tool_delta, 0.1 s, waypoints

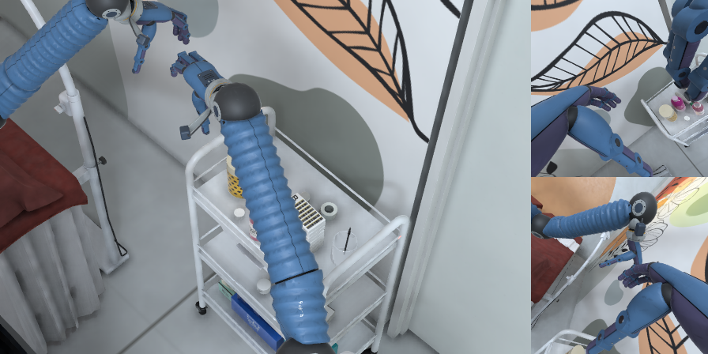R -141 1294 1195, -20 90 38, -43 -43 79, 116, tips 15 -27 139, 23 111 142, 6 111 142, -11 112 137. L -221 1316 1356, 0 100 0, -70 0 -72, 116, tips 15 27 139, 23 -111 142, 6 -111 142, -11 -112 137. Camera 2623, 1 79 61, 100 -1 0

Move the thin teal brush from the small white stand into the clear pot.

R429473557500499500500t500500500 L500500500500500500500
